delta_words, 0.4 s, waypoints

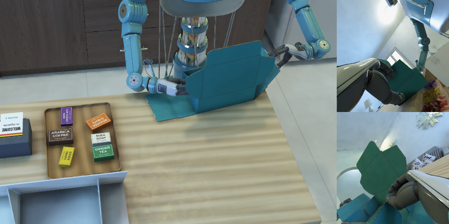R 161 1348 1412, 94 8 32, 33 -27 -90, 7, tips 20 39 122, 21 63 125, 6 60 124. L 482 1344 1543, -76 54 -36, 49 84 23, 52, tips 15 -13 125, 21 -80 126, 4 -80 125. Base. Camera 2222, 4 73 68, 100 -5 0

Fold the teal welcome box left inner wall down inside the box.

R left 1 down 7 away 1 tipaway 1 tipleft 1 open 10t496491502i500500500m499504501 L left 40 up 24 near 17 tipaway 1 cw 2 tipright 3 open 1t500500500m501500500 B500500500
